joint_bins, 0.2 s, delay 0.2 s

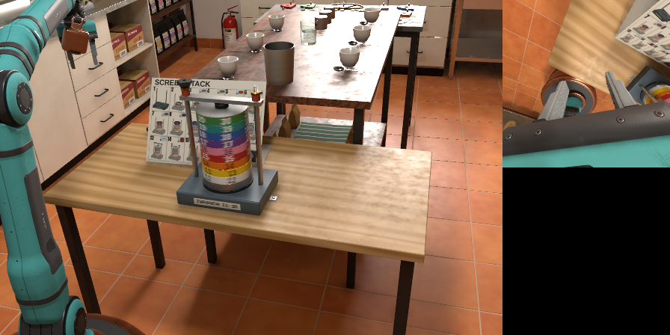R joints -46 3 78 0 99 154, 485 441 394, 0 0 -100, 95 -31 0, 58. Base. Camera -164 -1085 876, 57 66 -49, 74 -67 -6

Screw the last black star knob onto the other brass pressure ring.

130 137 126 128 122 72 149 128 128 128
